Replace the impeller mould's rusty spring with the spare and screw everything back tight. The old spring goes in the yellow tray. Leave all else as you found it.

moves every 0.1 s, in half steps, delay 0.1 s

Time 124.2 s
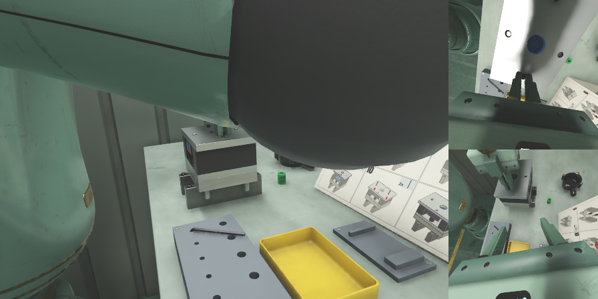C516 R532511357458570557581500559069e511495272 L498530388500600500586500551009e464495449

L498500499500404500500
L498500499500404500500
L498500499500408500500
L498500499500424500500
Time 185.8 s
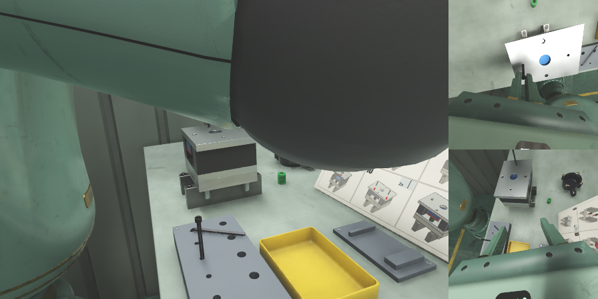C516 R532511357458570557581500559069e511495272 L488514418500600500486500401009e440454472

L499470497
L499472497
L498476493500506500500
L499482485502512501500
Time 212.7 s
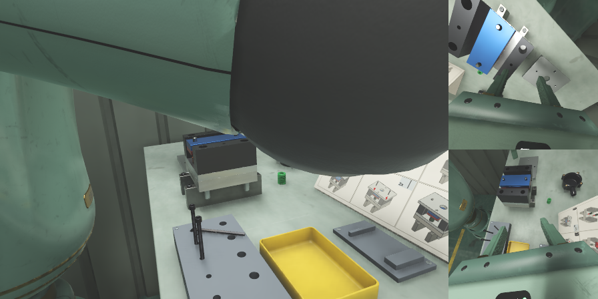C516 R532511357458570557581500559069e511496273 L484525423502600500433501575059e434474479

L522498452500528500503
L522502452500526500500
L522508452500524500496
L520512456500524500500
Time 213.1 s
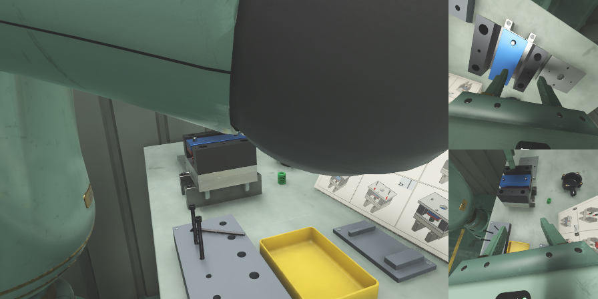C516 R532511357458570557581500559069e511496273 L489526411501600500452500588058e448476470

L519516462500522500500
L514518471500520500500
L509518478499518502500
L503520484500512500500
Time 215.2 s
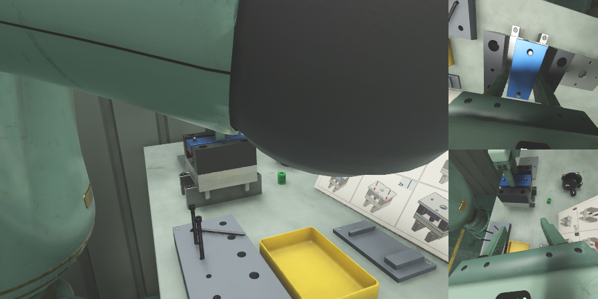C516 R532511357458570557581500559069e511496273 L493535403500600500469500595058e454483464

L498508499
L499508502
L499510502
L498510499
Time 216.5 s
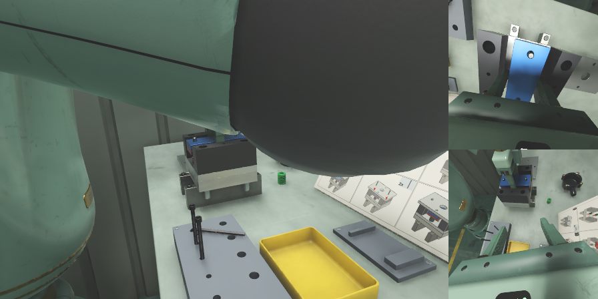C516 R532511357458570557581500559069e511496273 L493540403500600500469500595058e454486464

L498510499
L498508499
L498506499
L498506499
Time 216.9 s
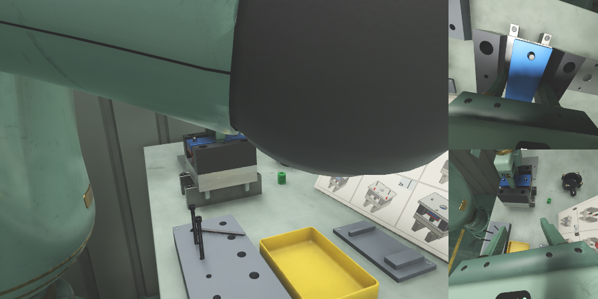C516 R532511357458570557581500559069e511496273 L493542403500600500468500595058e454488464

hold
hold
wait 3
L500498500500500500460
L500498500500500500460
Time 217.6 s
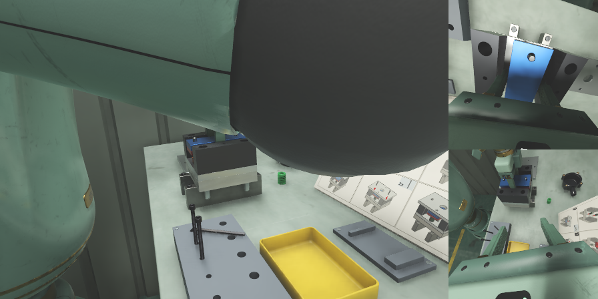C516 R532511357458570557581500559069e511496273 L493543403500600500469500595058e453488464

L500500500500500500460
L498500499500500500490
L498500499500500500490
L498500499500500500490
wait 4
L500498500
L500496500
L500494500
L500490500
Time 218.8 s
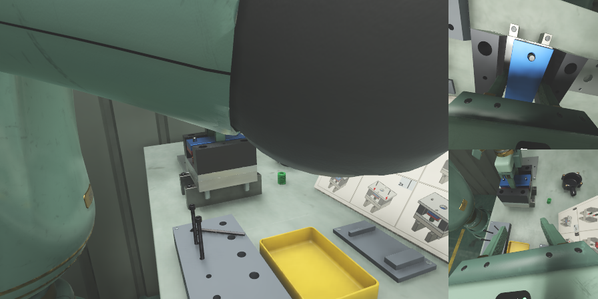C516 R532511357458570557581500559069e511496273 L493543403500600500469500595056e453488464

L498488499
L498486499
L500488500
L501488498
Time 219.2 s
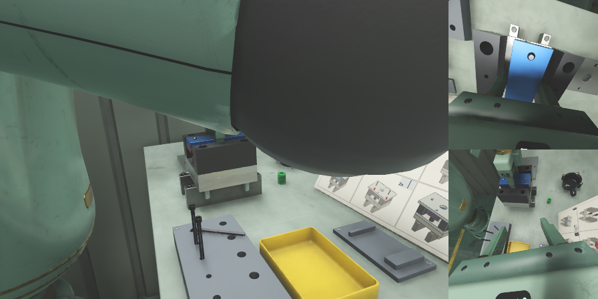C516 R532511357458570557581500559069e511496273 L493541403500600500469500595056e454487464

L500486500
L498486499
L500488500
L500488500
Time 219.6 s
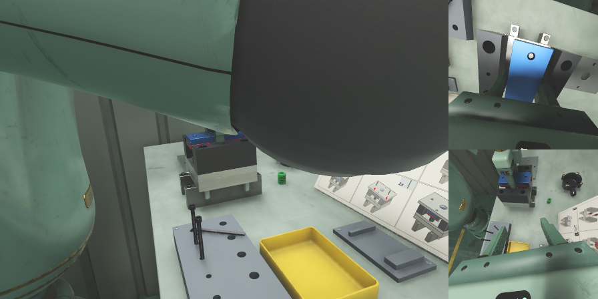C516 R532511357458570557581500559069e511496273 L493539403500600500469500595056e454486464

L500488500
L500490500
L500492500
L500492500
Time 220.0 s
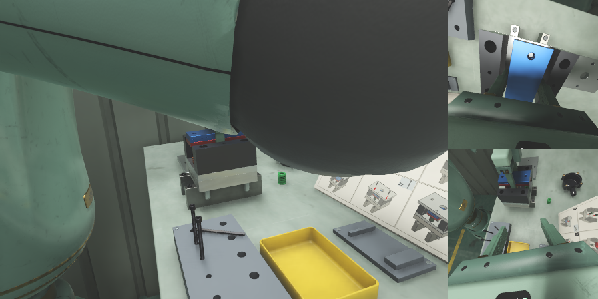C516 R532511357458570557581500559069e511496273 L493538403500600500469500595056e454485464

hold
hold
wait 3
L500492500
L500488500
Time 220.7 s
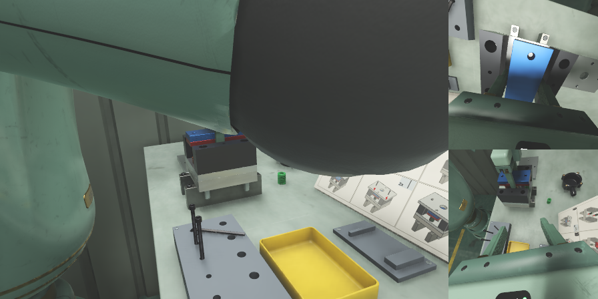C516 R532511357458570557581500559069e511496273 L493538403500600500469500595056e454485464

L500486500
L500486500
L500486500
L500486500
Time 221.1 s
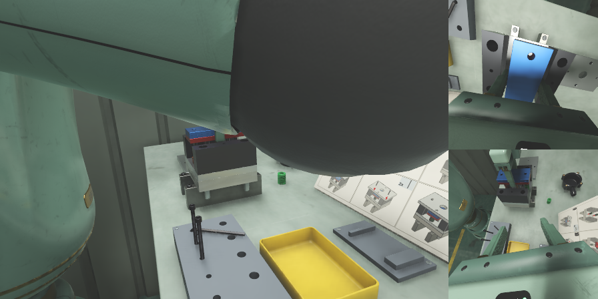C516 R532511357458570557581500559069e511496273 L493536403500600500469500595056e454483464

L500486500
L500486500
L498488499
L498488499
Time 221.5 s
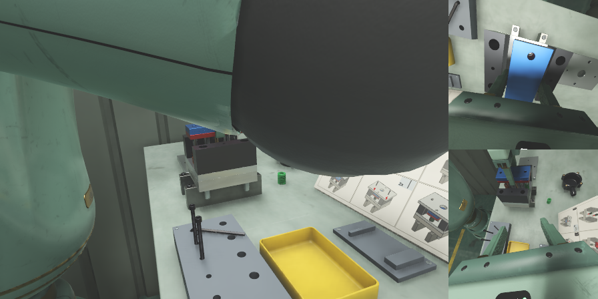C516 R532511357458570557581500559069e511496273 L493534403500600500468500595056e454482465

L498486499
L498482499
L498482499
L498482499
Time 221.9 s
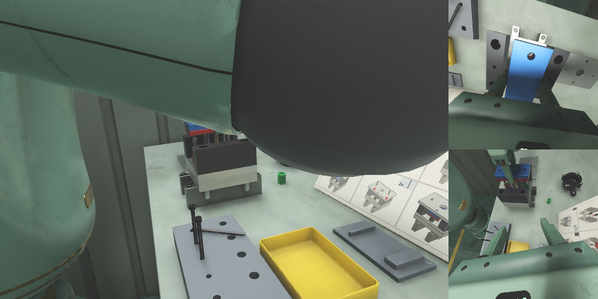C516 R532511357458570557581500559069e511496273 L493531403500600500469500595056e454480465

L498480499
L498476499
L498474499
L498472499
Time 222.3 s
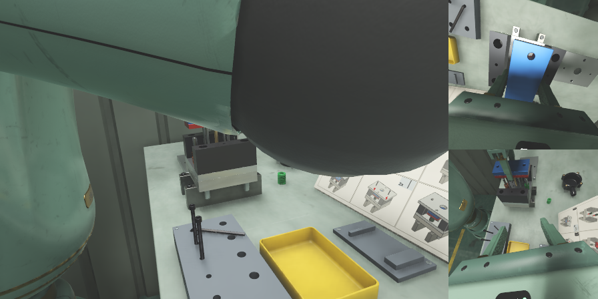C516 R532511357458570557581500559069e511496273 L493527403500600500469500595056e455477465

L498470499
L498470499
L498468499
L498468499
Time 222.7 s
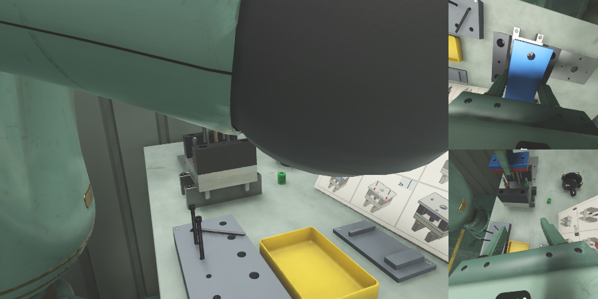C516 R532511357458570557581500559069e511496273 L493521403500600500469500595056e454472465

L499470497
L499474497
L498474499
L500476500
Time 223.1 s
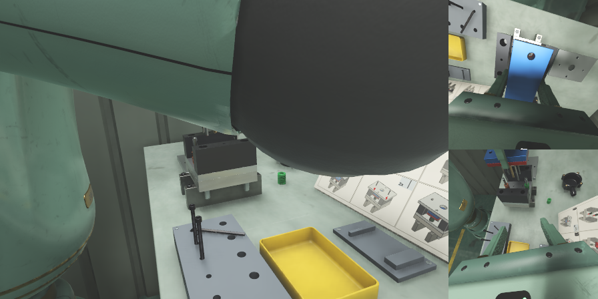C516 R532511357458570557581500559069e511496273 L493516403500600500469500595056e455469464

L498478499
L499482497
hold
hold
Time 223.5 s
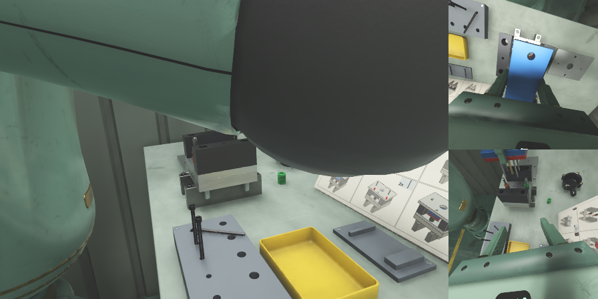C516 R532511357458570557581500559069e511496273 L493513403500600500469500595056e454466464

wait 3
L496494505
L497494510
L496496513
L495496517
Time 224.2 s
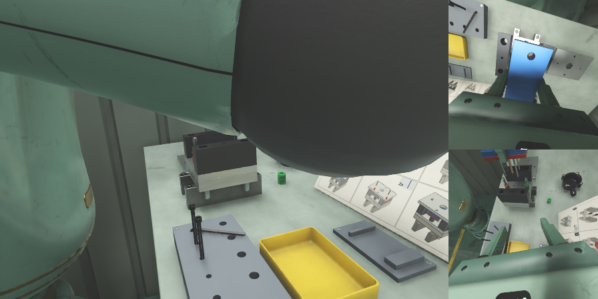C516 R532511357458570557581500559069e511496273 L492513404500600500469500595056e454466465

L492494518
L490494518
L491496520
R498498499500500500503 L490496524
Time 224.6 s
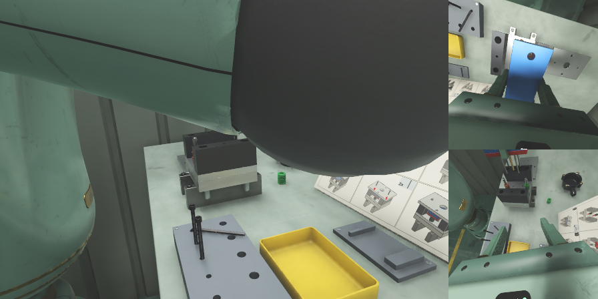C516 R532511357458570557581500559069e511496273 L491513409500600500469500595056e450467468

R495500503497496495500 L491496527
R490500505497490489493 L491496527
R486500506496486486500 L489496528
R483502507494486486500 L486496529
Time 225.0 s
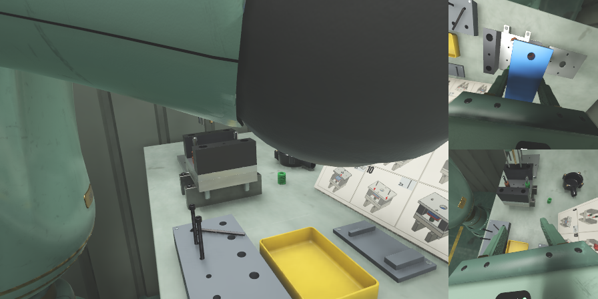C516 R531511357459573555579498562065e511495273 L490513414500600500469500595056e446467471

R482502509494486486500 L486494529
R482502511495484484496 L488494530
R479504514495484484500 L488496532
R476504515495482482500 L488498532
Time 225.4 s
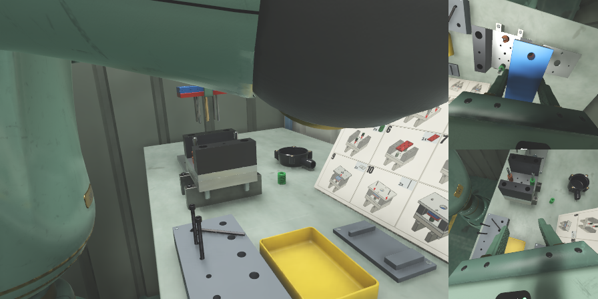C516 R527512360462580546569491572061e513492276 L487513421500600500469500595056e439468476

R476504517493482481500 L488496532
R475504519493482481496 L488494532
R472504521494480479500 L488496532
R471506520494480479500 L488496530
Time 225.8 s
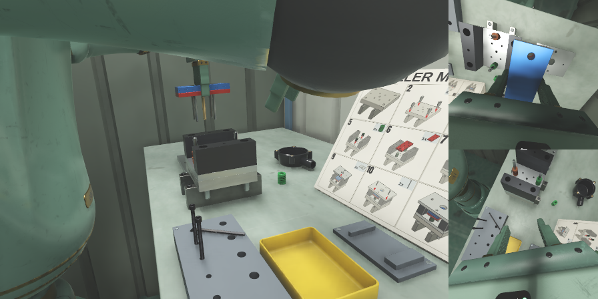C516 R522513363468586539559486580057e514490279 L485513428500600500469500595056e434469478

R470504522494480479500 L491494529
R467504523494480479495 L491494529
R467504523492480479500 L489494528
R469504524492480479500 L489494528
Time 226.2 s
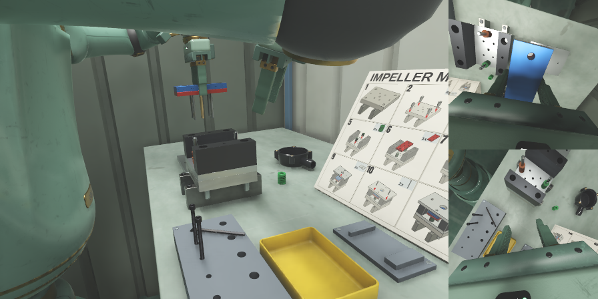C516 R516515369477592530543482589052e515486285 L483513435500600500469500595056e428470481

R467502523495478477500 L490496526
R465504524494478479496 L490496524
R464504526492480479500 L491496522
R464502528492480479500 L491496520
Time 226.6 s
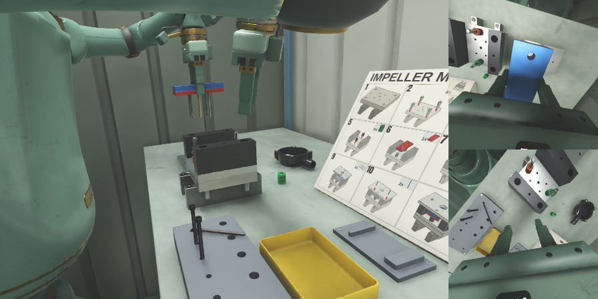C516 R509516374488597522525481595048e516482292 L481512441500600500469500595056e423471482

R463504530494480479500 L492494518
R462506532494480479496 L493494515
R462506532494480479500 L494496511
R462506532494480479500 L495496509
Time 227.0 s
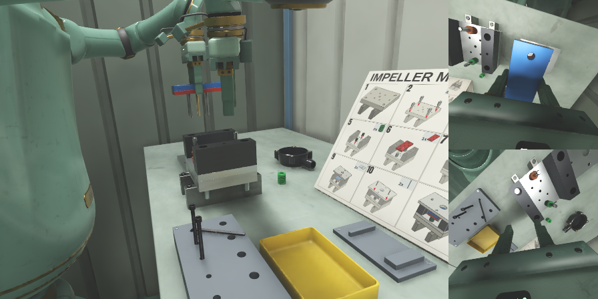C516 R501517381501599516507484599044e516477303 L479512445500600500469500595056e420471483

R463504530496480480500
R464504528495482482496
R466504527495482482500
R467506525495484484497 L498496499
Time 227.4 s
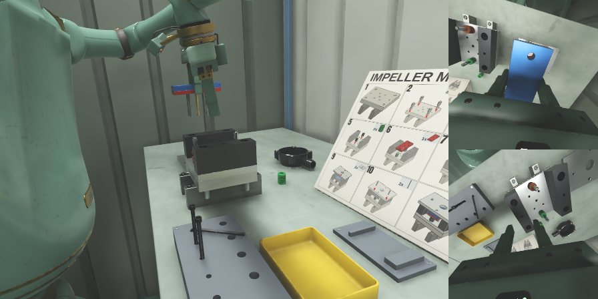C516 R493519388514598512490489599040e513472315 L479512446500600500468500595056e418471484

R471508524495484484500
R474508523495484484500
R474514523496486486500
R473520525497488489496
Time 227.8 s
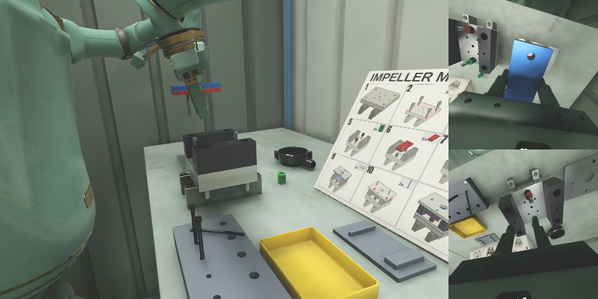C516 R487520394525596511477495597037e509468325 L479513446500600500469500595056e418471484

R476526524497490489500
R479530519498494493500
R486532512
R492532504501498498500
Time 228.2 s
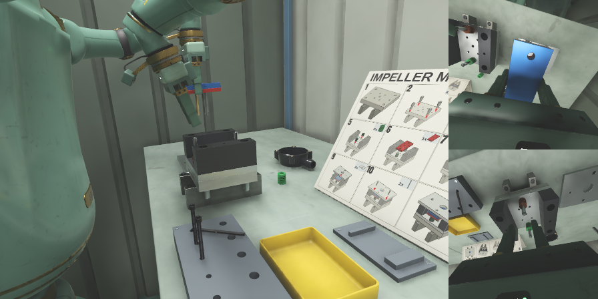C516 R482526399532594510470500595033e504469333 L479513446500600500469500595056e418471484

R496530501
R498526499
R498526499
R499526497
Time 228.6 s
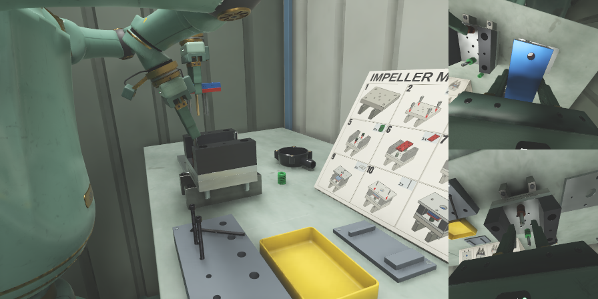C516 R481533400533594510469500595033e504473335 L479513446500600500469500595056e418471484

R498522499
R498520499e497504501
R498516499
R498510499
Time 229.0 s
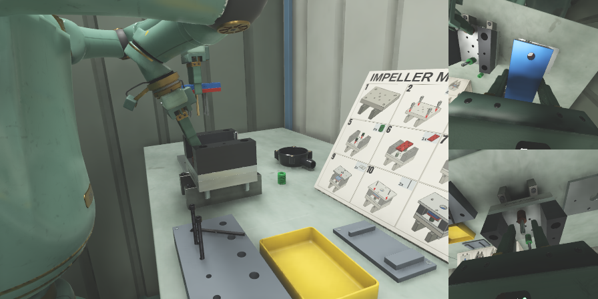C516 R481539400532594510469500595033e503476335 L479513446500600500468500595056e418471484

R501506498
R501502498
hold
hold
